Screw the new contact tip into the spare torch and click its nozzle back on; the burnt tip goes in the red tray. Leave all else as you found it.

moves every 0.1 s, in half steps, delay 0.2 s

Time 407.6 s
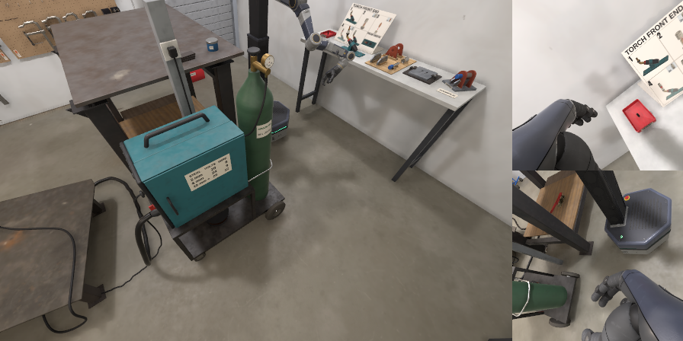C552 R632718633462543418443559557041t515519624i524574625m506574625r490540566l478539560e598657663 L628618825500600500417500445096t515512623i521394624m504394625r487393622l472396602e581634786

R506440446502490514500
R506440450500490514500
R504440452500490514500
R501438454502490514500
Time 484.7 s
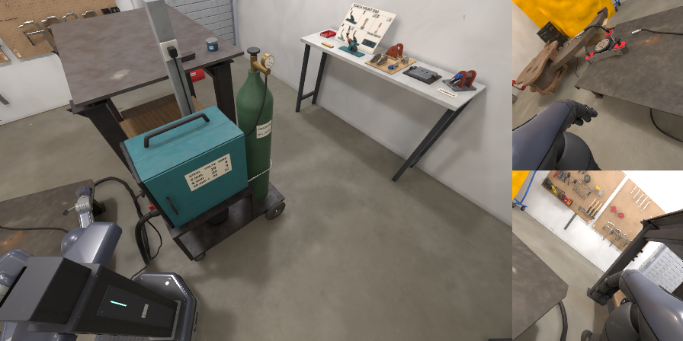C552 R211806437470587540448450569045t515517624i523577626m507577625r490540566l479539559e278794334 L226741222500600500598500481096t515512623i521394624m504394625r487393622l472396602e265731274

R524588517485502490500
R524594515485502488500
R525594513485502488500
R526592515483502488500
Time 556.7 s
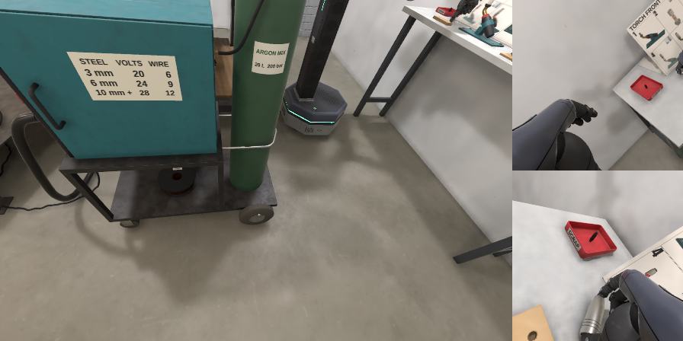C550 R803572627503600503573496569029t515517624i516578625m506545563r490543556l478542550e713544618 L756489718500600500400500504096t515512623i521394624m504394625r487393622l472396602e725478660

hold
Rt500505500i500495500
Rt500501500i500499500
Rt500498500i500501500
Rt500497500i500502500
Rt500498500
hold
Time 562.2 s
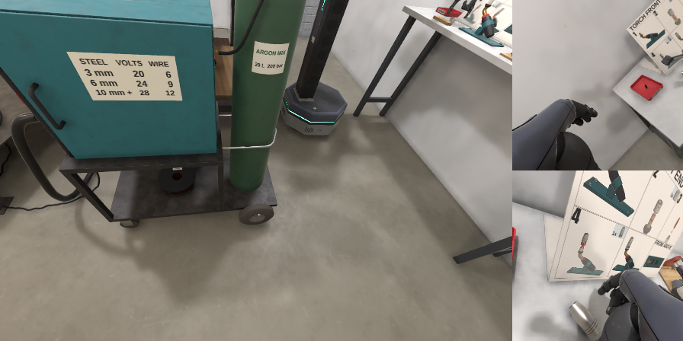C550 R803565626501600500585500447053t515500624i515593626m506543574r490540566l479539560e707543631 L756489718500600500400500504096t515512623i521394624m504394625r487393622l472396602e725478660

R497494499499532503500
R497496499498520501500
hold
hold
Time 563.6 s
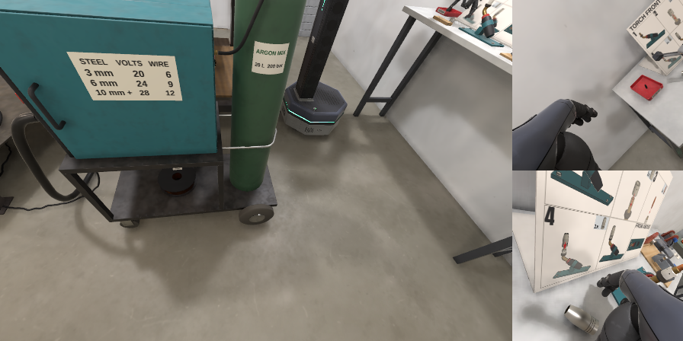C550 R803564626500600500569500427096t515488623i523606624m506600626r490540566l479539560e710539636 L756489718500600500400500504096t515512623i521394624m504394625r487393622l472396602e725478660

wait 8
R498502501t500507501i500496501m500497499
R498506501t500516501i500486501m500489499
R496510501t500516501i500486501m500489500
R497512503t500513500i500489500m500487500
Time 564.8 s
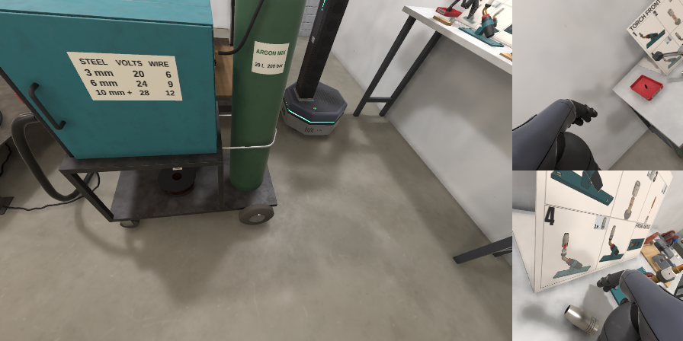C550 R803564626500600500569500427096t515489623i523605625m506606626r490540566l479539560e710539636 L756489718500600500400500504096t515512623i521394624m504394625r487393622l472396602e725478660

R499512503t500513500i500489500m500487500
R500510500t500515500i500489500m500488500
R499510498t500514500i500489500m500488500
R498510501t500504500i500489500m500488500
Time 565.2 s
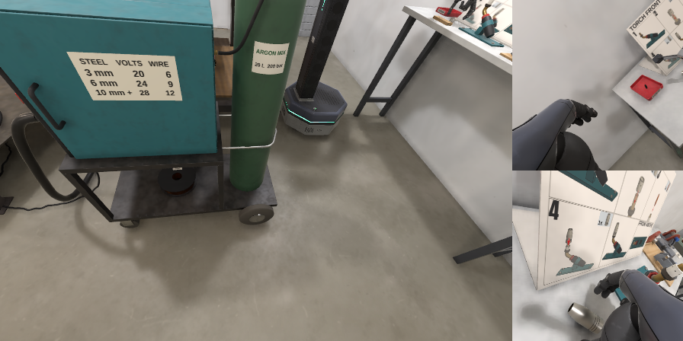C550 R803566627500600500569500427066t515508624i523588626m506590625r490540566l479539560e710540635 L756489718500600500400500504096t515512623i521394624m504394625r487393622l472396602e725478660

R496510499t500502500i500495500m500490500
R496508499500498500500t500501500i500495500m500495500
R498508501m500497500
R500510500t500501500m500499500
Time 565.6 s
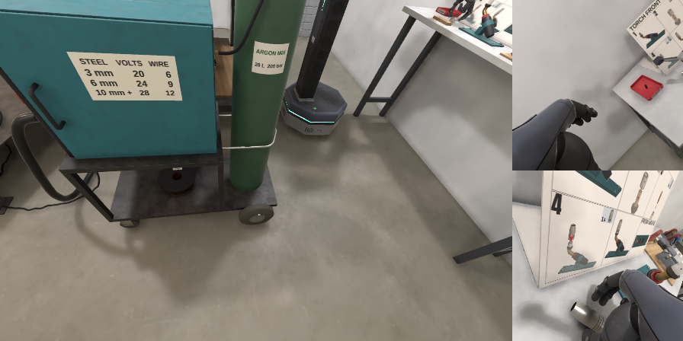C550 R803569626500600500569500427042t515518624i523575626m506575625r490540566l479539560e709540635 L756489718500600500400500504096t515512623i521394624m504394625r487393622l472396602e725478660

R500510500t500506499i500496499m500496499r500500498l500501498
R498506501t500501500i500499500m500499500r500500499l500501500
R498502501i500501500r500500501
Rr500500501l500500501
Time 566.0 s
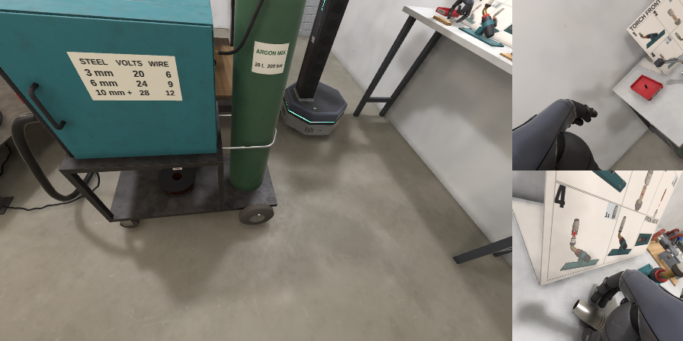C550 R803571627500600500569500428036t515521624i523572625m506572625r490540566l479539559e709541634 L756489718500600500400500504096t515512623i521394624m504394625r487393622l472396602e725478660

Rm500501500
hold
Rt500504500i500495500m500496500
Rt500505500
R496500499i500495500m500495500
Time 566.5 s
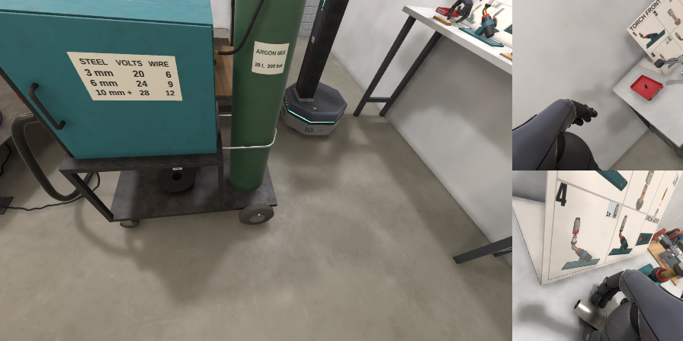C550 R803572627500600500569500428036t515521624i523573626m506572625r490540566l478540560e709541634 L756489718500600500400500504096t515512623i521394624m504394625r487393622l472396602e725478660

Rt500504500i500495500m500495500
Rt500504500i500495500m500495500
Rt500504500i500494500m500495500
Rt500501500i500499500m500499500
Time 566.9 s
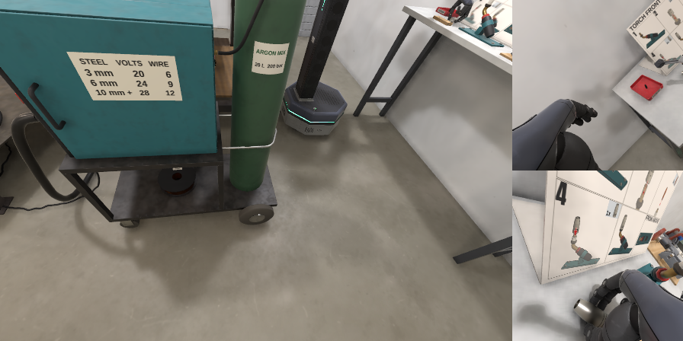C550 R803572627500600500569500428025t515526624i523566626m506566625r490540566l478540560e708541634 L756489718500600500400500504096t515512623i521394624m504394625r487393622l472396602e725478660

Rt500506499i500497499m500498499r500500499l500500499
Rt501510497i500497498m500497498r500500497l501500497
hold
Rt501510498i499495499m500495499r500500497
Ri499494499r500500497l501500498
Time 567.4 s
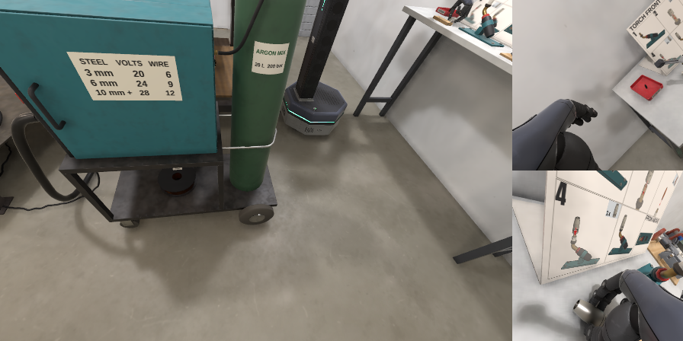C550 R803572627500600500569500428022t515527625i524564626m507564625r490540565l478540558e708541634 L756489718500600500400500504096t515512623i521394624m504394625r487393622l472396602e725478660

Rl500500498
Rm499495498r500500497l500500498
Rr500500497l500500498
hold
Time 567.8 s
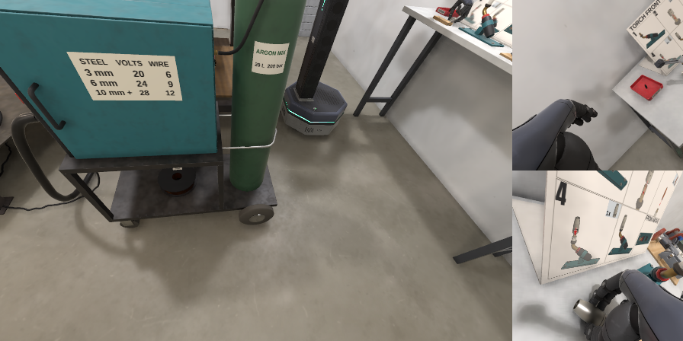C550 R803572627500600500569500428022t515527625i524564626m507564626r490540561l479540555e708541634 L756489718500600500400500504096t515512623i521394624m504394625r487393622l472396602e725478660

Rr500501497l500501498
hold
hold
Rr500501499l500501499
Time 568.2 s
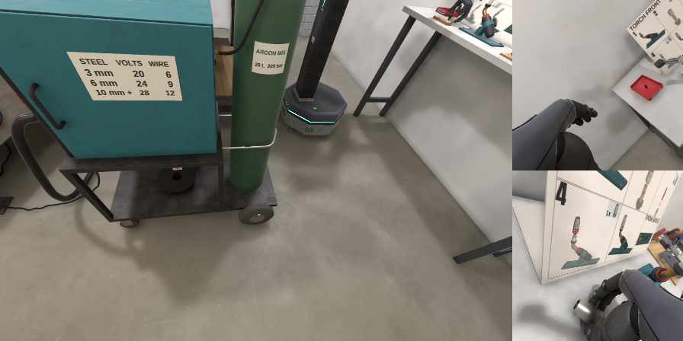C550 R803572627500600500569500428022t515527625i524564626m506564625r490540558l479540553e708541634 L756489718500600500400500504096t515512623i521394624m504394625r487393622l472396602e725478660

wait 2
R498496501r499501499l500501499
R498492501
R498488501
R498486501
R497486499
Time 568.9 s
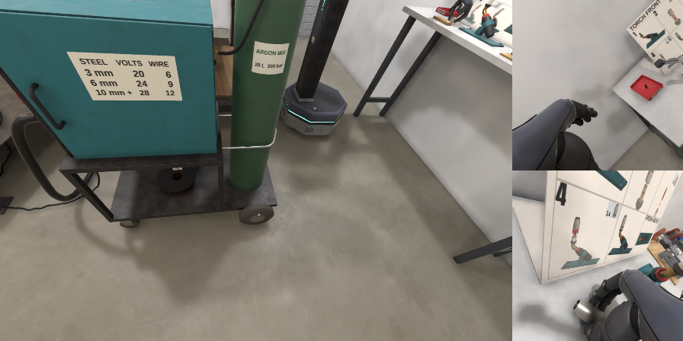C550 R803571627500600500569500428022t515527625i524564626m506564625r490542556l478542551e709541634 L756489718500600500400500504096t515512623i521394624m504394625r487393622l472396602e725478660

R497484499
R498486501
R496488501
R496492499
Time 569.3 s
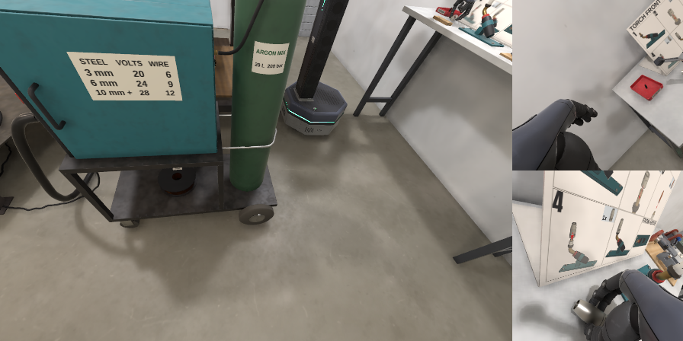C550 R803569627500600500569500428022t515527625i524564626m506564625r490542556l478542551e709540635 L756489718500600500400500504096t515512623i521394624m504394625r487393622l472396602e725478660

hold
hold
R496490499
R493480498
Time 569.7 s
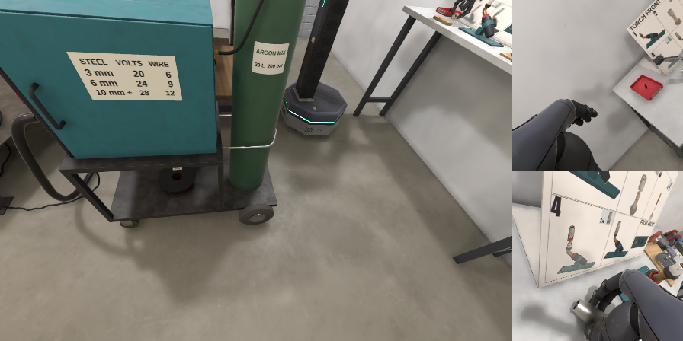C550 R803567627500600500569500428022t515527625i524564626m506564625r490542556l478542551e709540635 L756489718500600500400500504096t515512623i521394624m504394625r487393622l472396602e725478660

R491472499
R491470499
R491468499503500497500
R492468496506500494500
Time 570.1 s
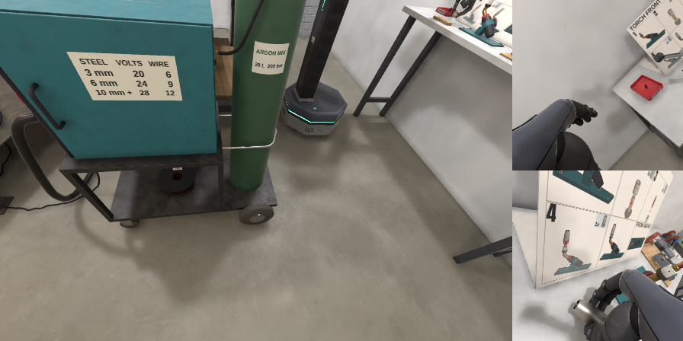C550 R802564626500600500569500428022t515527625i524564626m506564625r490542556l478542551e709540635 L756489718500600500400500504096t515512623i521394624m504394625r487393622l472396602e725478660

R492468496511500488500
R490468497515502482500
R489468493518502479500
R489468491518502479500
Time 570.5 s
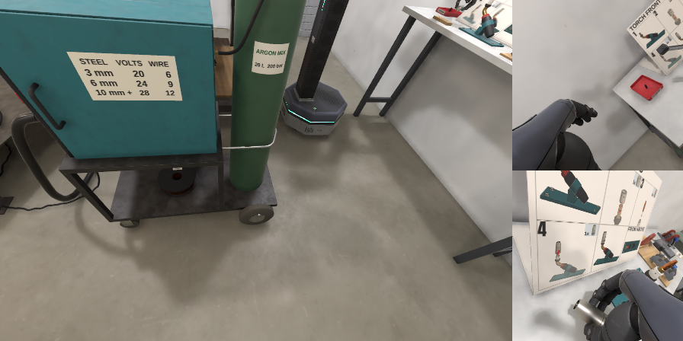C550 R801557626505600505569500428022t515527625i524564626m506564625r490542556l478542551e708540635 L756489718500600500400500504096t515512623i521394624m504394625r487393622l472396602e725478660

R489468491518502479500
R489468491518502479500
R491468493517502481500
R493468492517500481500e484506495
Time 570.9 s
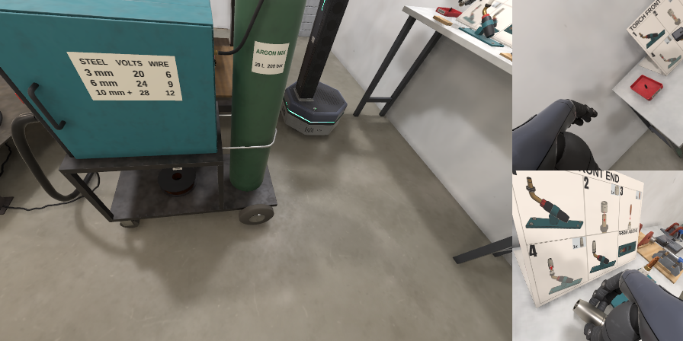C550 R799549625523595520568499427022t515527625i524564626m506564625r490542556l478542551e703544633 L756489718500600500400500504096t515512623i521394624m504394625r487393622l472396602e725478660

R494468489518500479500
R492468490518502479500
R492470488518502479500
R492470488518502479500
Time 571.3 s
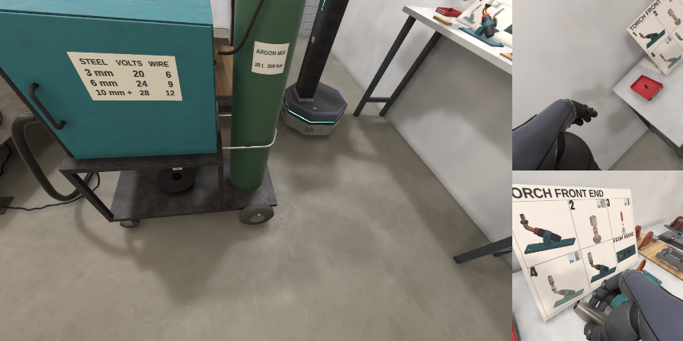C550 R798542623537587532567498426022t515527625i524564626m506564625r490542556l478542551e699546630 L756489718500600500400500504096t515512623i521394624m504394625r487393622l472396602e725478660

R494470487518502479500
R493472486518502479500
R493472486516502480500
R494472487516500480500
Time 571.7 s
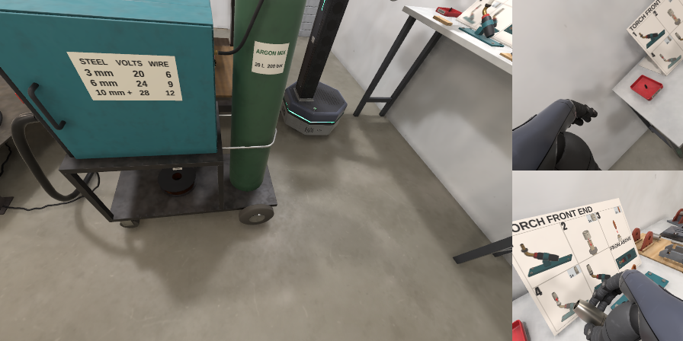C550 R798536621549577541566498425022t515527625i524564626m506564625r490542556l478542551e695548626 L756489718500600500400500504096t515512623i521394624m504394625r487393622l472396602e725478660

R494472489518500479500
R495470487518502479500
R495472487518502479500
R497474484518502479500
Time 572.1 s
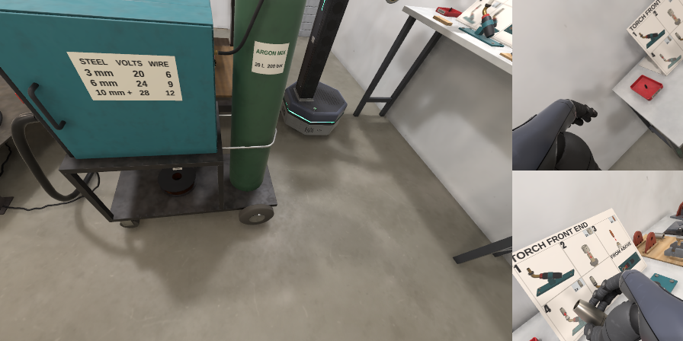C550 R797529618562560551565498424022t515527625i524564626m506564625r490542556l478542551e690551620 L756489718500600500400500504096t515512623i521394624m504394625r487393622l472396602e725478660

R498474482518502479500
R500476481518502479500
R501480478518502479500
R503482478518502479500
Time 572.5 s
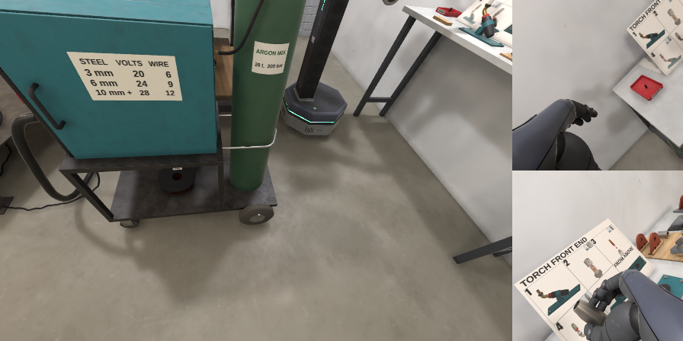C550 R798524615569544557564499423022t515527625i524564626m506564625r490542556l478542551e685552615 L756489718500600500400500504096t515512623i521394624m504394625r487393622l472396602e725478660

R504486475516502480500
R505488473516500480500
R505492473518500479500
R505494471518502479500
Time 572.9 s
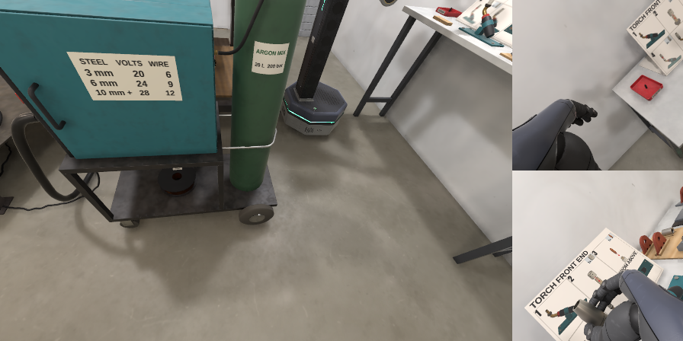C550 R799519610576523561563499422022t515527625i524564625m506564625r490542556l478542551e680553609 L756489718500600500400500504096t515512623i521394624m504394625r487393622l472396602e725478660

R506498468516502480500
R510500467515502482500
R512502466511502490500
R510500469
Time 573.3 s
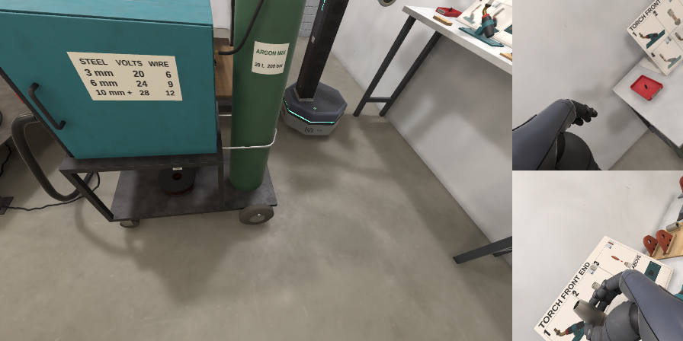C550 R801517603578503562562500422022t515527625i524564625m506564625r490542556l478542551e677553606 L756489718500600500400500504096t515512623i521394624m504394625r487393622l472396602e725478660

R507498472
R505498473
R505500473
R506504475
